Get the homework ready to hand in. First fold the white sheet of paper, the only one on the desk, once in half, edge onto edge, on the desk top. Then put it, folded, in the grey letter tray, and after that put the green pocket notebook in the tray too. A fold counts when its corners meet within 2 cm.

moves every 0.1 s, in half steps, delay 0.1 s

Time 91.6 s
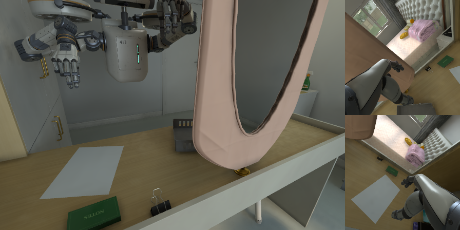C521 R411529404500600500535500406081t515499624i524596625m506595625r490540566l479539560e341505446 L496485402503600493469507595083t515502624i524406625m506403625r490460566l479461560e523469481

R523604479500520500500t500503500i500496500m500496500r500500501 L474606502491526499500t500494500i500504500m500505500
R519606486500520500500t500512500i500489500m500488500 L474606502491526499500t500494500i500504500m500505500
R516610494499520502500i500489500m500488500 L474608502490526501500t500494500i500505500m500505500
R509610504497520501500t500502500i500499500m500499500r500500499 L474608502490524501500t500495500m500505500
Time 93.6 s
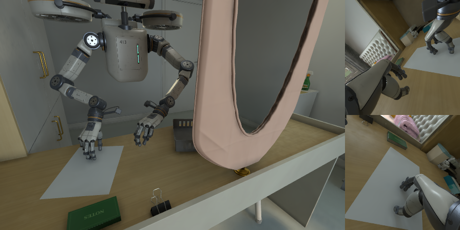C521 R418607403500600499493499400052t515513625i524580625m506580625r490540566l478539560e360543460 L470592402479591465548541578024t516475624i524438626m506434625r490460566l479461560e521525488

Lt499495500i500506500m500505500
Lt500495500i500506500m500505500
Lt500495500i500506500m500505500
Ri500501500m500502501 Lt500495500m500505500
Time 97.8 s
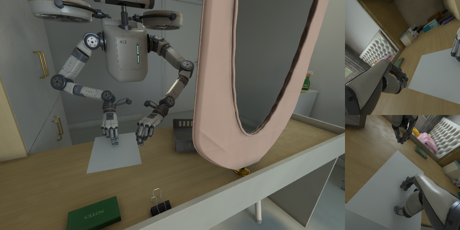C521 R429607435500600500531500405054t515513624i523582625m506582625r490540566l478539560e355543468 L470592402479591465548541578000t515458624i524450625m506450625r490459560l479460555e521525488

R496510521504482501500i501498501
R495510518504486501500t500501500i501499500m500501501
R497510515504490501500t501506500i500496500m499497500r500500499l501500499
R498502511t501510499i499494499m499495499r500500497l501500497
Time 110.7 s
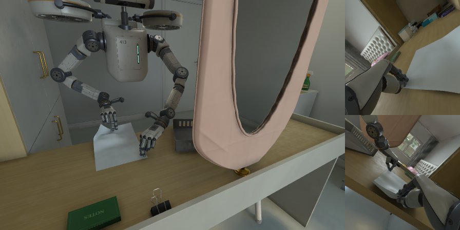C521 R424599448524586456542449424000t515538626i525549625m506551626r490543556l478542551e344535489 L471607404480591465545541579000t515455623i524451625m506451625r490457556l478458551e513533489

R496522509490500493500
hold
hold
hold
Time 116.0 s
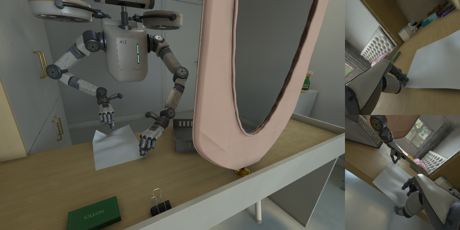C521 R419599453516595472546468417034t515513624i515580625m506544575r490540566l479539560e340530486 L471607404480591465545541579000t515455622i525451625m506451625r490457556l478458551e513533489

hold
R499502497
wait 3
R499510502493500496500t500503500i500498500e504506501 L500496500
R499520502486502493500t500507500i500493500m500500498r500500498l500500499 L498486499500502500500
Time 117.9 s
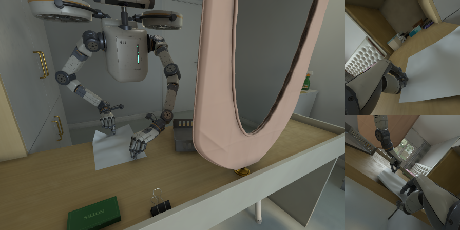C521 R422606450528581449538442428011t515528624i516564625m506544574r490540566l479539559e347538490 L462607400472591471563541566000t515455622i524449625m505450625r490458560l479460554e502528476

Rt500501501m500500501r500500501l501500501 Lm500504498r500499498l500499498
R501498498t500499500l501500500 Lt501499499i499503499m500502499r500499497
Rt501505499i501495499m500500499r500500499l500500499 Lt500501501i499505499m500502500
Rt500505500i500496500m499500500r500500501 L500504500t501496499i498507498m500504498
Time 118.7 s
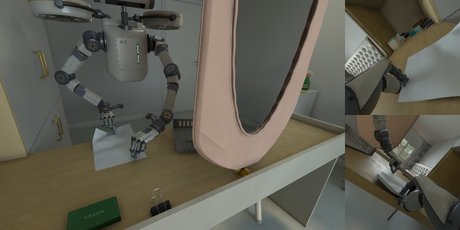C521 R422605449527581449538442428000t515535624i516556625m506543575r490540567l478539559e347538490 L462607400472591471563541566000t515455622i525451625m505451625r490457557l478459552e501528476

Rt500505500i501494499r500500499
Rt500505500
Rt500506500i501495499
Rt500507499
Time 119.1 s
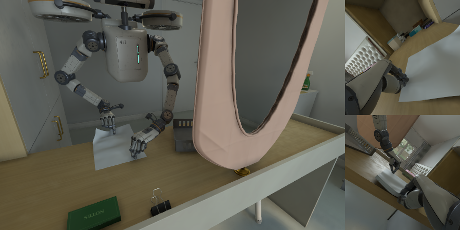C521 R422605449527581449538442428000t515538625i517552626m506543575r490540566l478539559e347538490 L462607400472591471563541566000t515454622i525451625m506451625r490457556l478459551e501528476

Rt500507499
Rt500506498i500494498m500500499 Li497504498m500504498
Rt501510496i501490496m500500497r500500498l501500499
Rt501515494i502485494r500500497l501500497 Lt500502501i499501500m500501500r500500499l500499499
Rm500500497r500500497 Lt500498500i498507498m500504499r500501501l501500501
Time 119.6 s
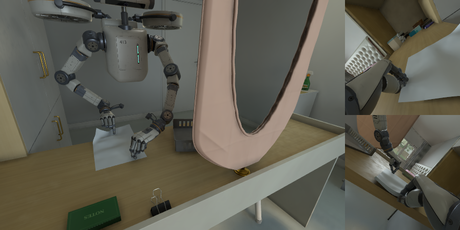C521 R422605449527581449538442428000t515540625i517551625m506543574r490540565l479539559e347538490 L462607400472591471563541566000t515454622i524449626m506451625r490457556l478459551e501528476

Rt501517495m500500497r500500497l501500497 Lt501494498i498510496m500506497
Rm500500497r500500497 Lr499500500l501500501
Rm500500497r500500497l500501498 Li497508497
Ri503485494m500500497r500500497l500500498 Ll500500499
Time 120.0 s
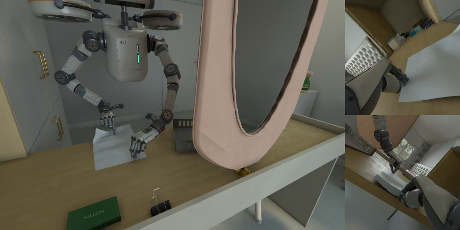C521 R422605449527581449538442428000t515542625i516552626m506544570r490540561l479539555e347538490 L462607400472591471563541566000t516454622i525451625m506451625r490457557l479459552e501528476

Rm500500497l500500498 Ll500500499
Rm500500497r500501497l500501498 Lr500500499
Ri501484494m500500497
Rl500501499
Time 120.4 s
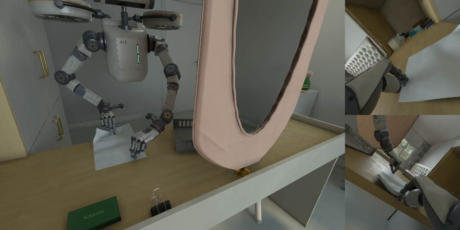C521 R422605449527581449538442428000t516542625i519553626m506544566r490540558l479540553e347538490 L462607400472591471563541566000t516454622i524450626m506451625r489457556l478458551e501528476

Rm500501498r500501499l500501499
hold
Rr499501499
Rr499501499
Rr499502499
R501498498
R502486497503500502500
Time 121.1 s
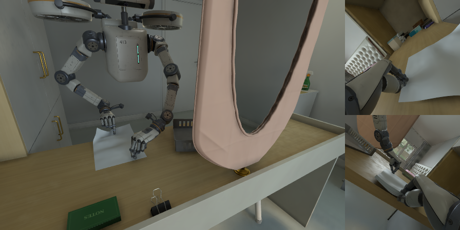C521 R422605449527581449538442428000t516541625i518552626m506545563r490542556l478541551e347538490 L462607400472591471563541566000t516454622i524450626m506451625r490457556l478458551e501528476

R503474492505500503500
R506460487508500506500
R508450484513500506500
R510446478514500507500
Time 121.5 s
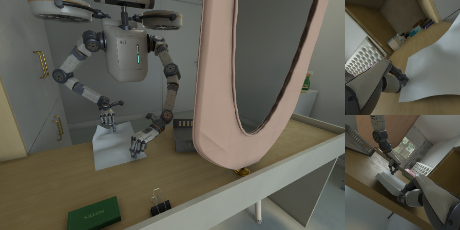C521 R423599447525584452539445426000t516541625i518552626m506545563r489543556l478541551e344535489 L462607400472591471563541566000t516454622i524450626m506451625r490457556l478458551e501528476

R513446470518502509500
R518448466521500512500
R521450461523500513500
R523454455527500513500e514510435
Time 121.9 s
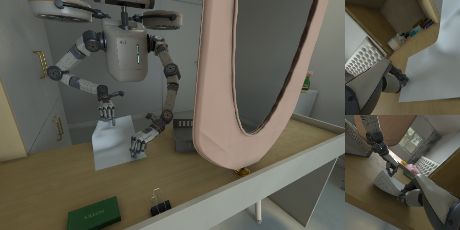C521 R426587442519591464542459419000t516542625i518552626m506545563r489543556l478541551e341532484 L462607400472591471563541566000t516454622i524450626m506451625r490457556l478458551e501528476

R525460452531500515500
R524470453534498518500
R524476456534498518500
R526482457534500518500
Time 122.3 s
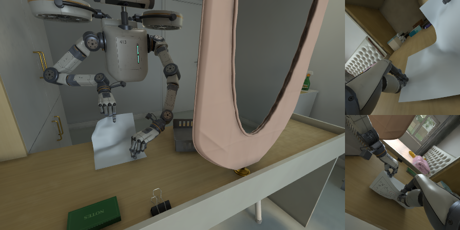C521 R430579432508598484545482413000t516542625i518552626m506545563r489543556l478541551e347536469 L462607400472591471563541566000t516454622i524450626m506451625r490457556l478458551e501528476

R525488454532500517500
R525494454532500517500
R524498456532500517500
R524502456532500517500
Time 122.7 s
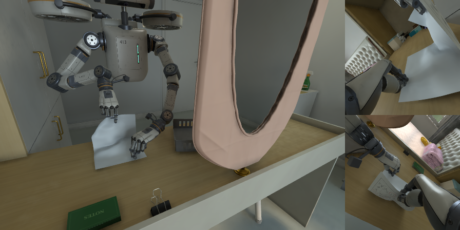C521 R435576423495599509546510412000t515542625i518552626m506545563r489543556l478541551e361541455 L462607400472591471563541566000t516454622i524450626m506451625r490457556l478458551e501528476

R523506455532500517500
R524512453532500517500
R524518453531500515500
R523524455529500514500
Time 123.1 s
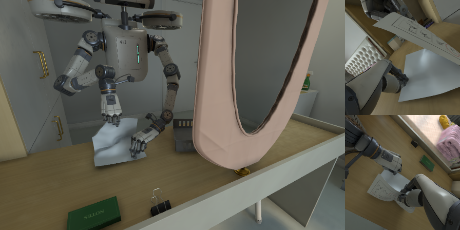C521 R440577414482592534543538418000t515542625i518552626m506545563r489543556l478541551e377541443 L462607400472591471563541566000t516454622i524450626m506451625r490457556l478458551e501528476

R519526460526500515500
R511518476515500510500
hold
R499502497
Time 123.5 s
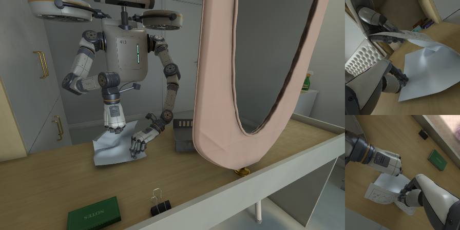C521 R444581408473582550538557427000t514542625i518552626m506545563r489543556l478541551e391538436 L462607400471591471563541566000t516454622i524450626m506451625r490457556l478458551e501528476

hold
hold
hold
R499508497
R502516497503500499500
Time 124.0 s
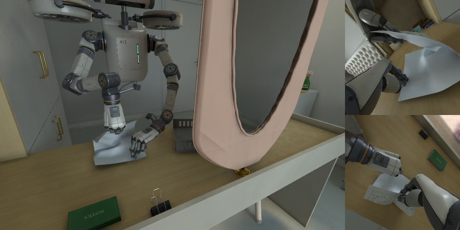C521 R444581407474583550538556427000t514542625i518552626m506545563r489543556l478541551e391538436 L462607400472591471563541566000t516454622i524450626m506451625r490457556l478458551e501528476

R504522493506500502500
R504526491505500503500
R505528489503500502500
R506528487
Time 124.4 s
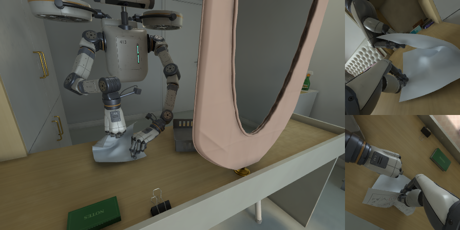C521 R445585406473581552538559429000t514542625i518552626m506545563r489543556l478541551e393538436 L462607400472591471563541566000t516454622i524450626m506451625r490457556l478458551e501528476

R506528487502500501500
R507526486
R508524484
R507524486
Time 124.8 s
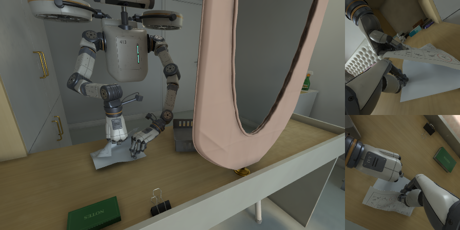C521 R446591403472579554537561430000t514542625i518552626m506545563r489543556l478541551e397537436 L462607400472591471563541566000t516454622i524450626m506451625r490457556l478458551e501528476

R506514492
R502504497
hold
hold
hold
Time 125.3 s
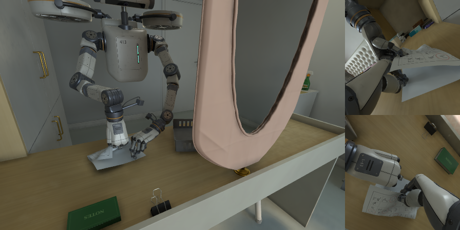C521 R447594401472580554537560430000t514542625i518552626m506545563r489543556l478541551e400537436 L462607400472591471563541566000t516454622i524450626m506451625r490457556l478458551e501528476

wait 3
Re496504495 L499504502e511504502
Re494510494 Le521506502
R500498500e494518494 Le525508502
Re494524494 Le528508502
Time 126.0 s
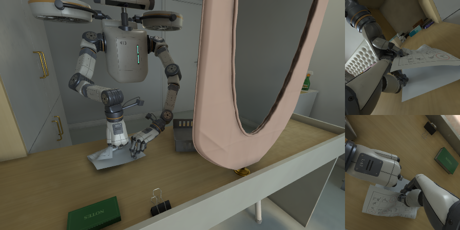C521 R447594401472580554537560429000t514542625i518552626m506545563r489543556l478541551e399538435 L462607400472591471563541566000t515454622i524450626m506451625r490457556l478458551e503529476

Re497526493 Le531510501
Re497528493 Le529512500
Re498530492 Le528512502
Re498530492 Le525512502
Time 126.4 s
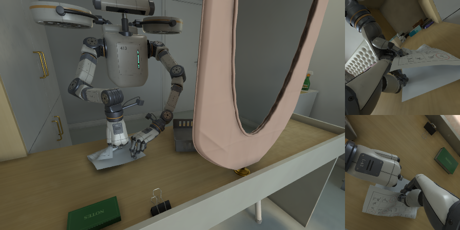C521 R447594401472580553537560429000t514542625i518552626m506545563r489543556l478541551e398544434 L462607400472591470563541566000t515454622i524450626m506451625r490457556l478458551e510531476

R499500497e498526492 Le521512502
Re500524493 Le516510501
Re502520494 Le512510501
R500502500e501514496 Le507508500
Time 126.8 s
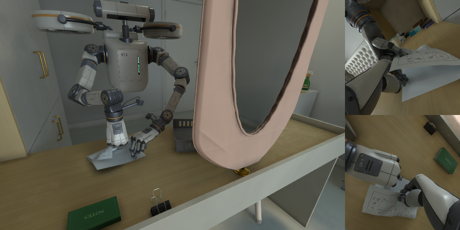C521 R447594401472580553537560429000t514542625i518552626m506545563r489543556l478541551e397550432 L462607400472591470563541566000t515454622i524450626m506451625r490457556l478458551e515533476

Re499510497 L500506500
hold
hold
hold
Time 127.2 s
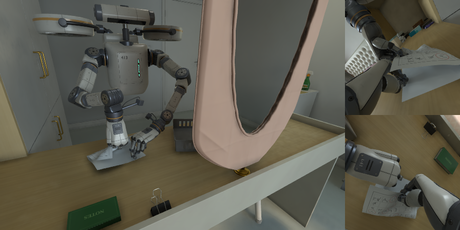C521 R447594401472580554537560429000t514542625i518552626m506545563r489543556l478541551e397552431 L462607400472591471563541566000t515454622i524450626m506451625r490457556l478458551e516534476

hold
R501508496500496500500
R501514491500490500500
R502518487500486500500
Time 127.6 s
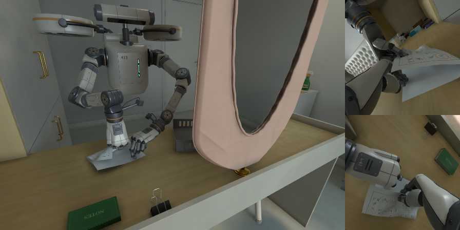C521 R447595401471580553539560430000t514542625i518552626m506545563r489543556l478541551e398552431 L462607400472591471563541566000t516454622i524450626m506451625r490457556l478458551e516534476

R504522483500484500500
R503526481500482500500
R504524479500482500500
R509520479500484500500
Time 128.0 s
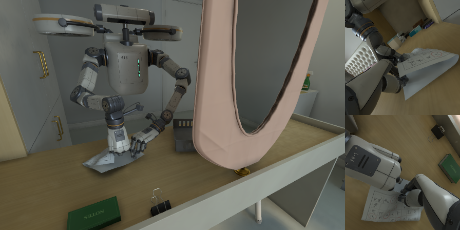C521 R447600397464579549547561436000t514542625i518552626m506545563r489543556l478541551e400551430 L462607400472591471563541566000t516454622i524450626m506451625r490457556l478458551e516534476

R510518481498486499500
R512516482498486499500
R509516482499486502500
R508510488
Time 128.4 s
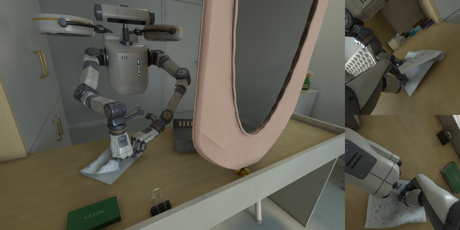C521 R450604393459579545554561442000t514542625i518552626m506545563r489543556l478541551e406548429 L462607400472591471563541566000t516454622i524450626m506451625r490457556l478458551e516534476

R503504495498498499500
hold
hold
R501508498
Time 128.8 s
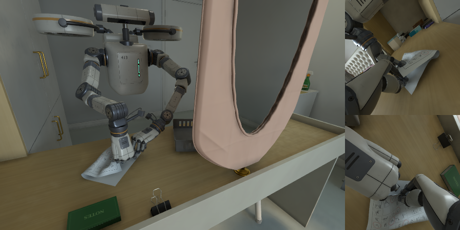C521 R450604391458580543556560443000t513542625i518551626m506545563r489543556l478541551e408547429 L462607400472591471563541566000t516454622i524450626m506451625r490457556l478458551e516534476

R503514499
R503518499
R503518499 L502504501
R501512498 L506500502500500500500
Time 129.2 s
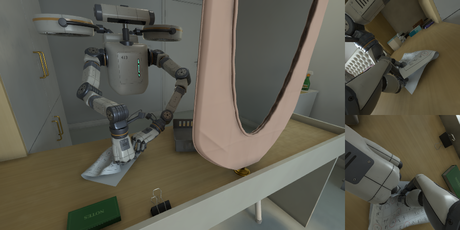C521 R451606391458580543556560443000t513541625i518550625m506545563r489543556l478541551e409547429 L462607400472591471563541566000t516454622i524450626m506451625r490457556l478458551e516534476

L512494501499500502500
L522486503494500506500
L531480508490500508500
L542482520488500511500
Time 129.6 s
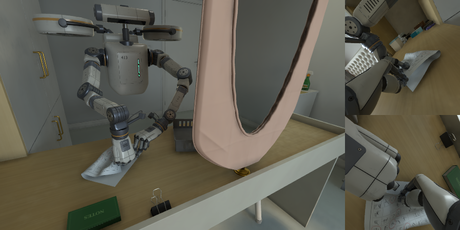C521 R451607391458580543556560443000t513540625i519549625m506545563r489543556l478541551e410547430 L466605401469590468562544565000t516455623i524450626m506451625r490457556l478458551e518534478

L546480533487498513500
L538470551488496511500
L520460564491494511500i498505498m499504498
L479460558496490507500
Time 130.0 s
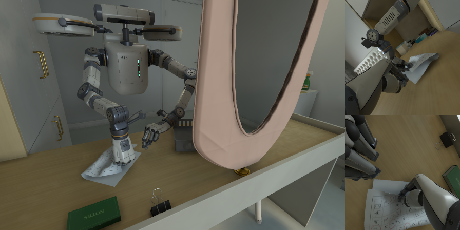C521 R451607391458580543556560443000t513540625i519549625m506545563r489543556l478541551e410547430 L474598410463583459557555561000t516455623i524450626m506451625r490457556l478458551e529536490

L436468542499486502500t500497499i499504498m500502498r500499499l500499499
L410476524500484500500t500502500i500502499m500500499r500500501l500500501
L404482511503484499500r500501502l501501502
L408490490504486498500r500501503l501502503
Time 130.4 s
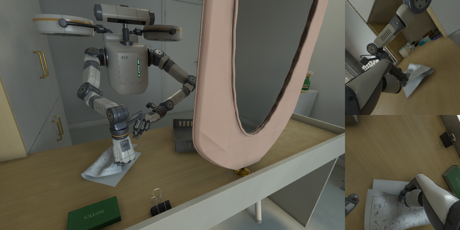C521 R451607391458580543556560443000t513540625i519549625m506545563r489543556l478541551e410547430 L462592418465582455550557565000t516455622i525449626m506450625r490457555l478458550e530547505

L413498471505488496500r500501503l501501503
L424506455506492494500
L431514445508494496500
L435516438508494496500t500502500i499502499m499500500r500500501
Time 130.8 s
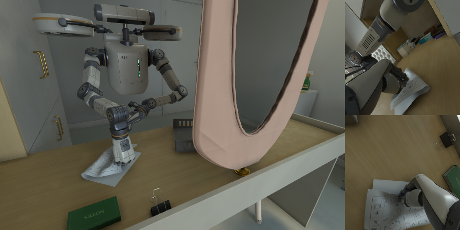C521 R451607391458580543556560443000t513540625i519549625m506545563r489543556l478541551e410547430 L442592411472585456545552572000t516455622i525449626m506450625r490458559l478460554e513562501

L440516441508494496500
L462508463
Li500501500m501500500
Lm501500500
